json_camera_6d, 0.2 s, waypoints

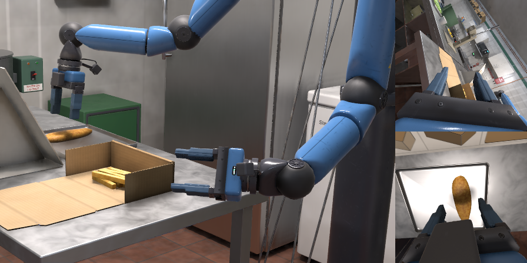R -384 -56 1903, -13 98 14, -75 -19 64, 79. L -35 77 1286, -99 -7 12, 11 -92 37, 60. Base. Camera 512, 4 -97 -25
{"right": {"position": [-0.384, -0.056, 1.903], "rotation": [-0.655, 0.025, -0.756, -0.745, -0.189, 0.639], "gripper": 0.079}, "left": {"position": [-0.035, 0.077, 1.286], "rotation": [-0.089, -0.376, -0.922, 0.107, -0.924, 0.367], "gripper": 0.060}, "base": [0.000, 0.000, 0.000]}

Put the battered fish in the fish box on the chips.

{"right": {"position": [-0.386, -0.054, 1.906], "rotation": [-0.677, 0.017, -0.736, -0.724, -0.200, 0.661], "gripper": 0.079}, "left": {"position": [-0.034, 0.077, 1.286], "rotation": [-0.089, -0.376, -0.922, 0.107, -0.924, 0.366], "gripper": 0.060}, "base": [0.000, 0.000, 0.000]}
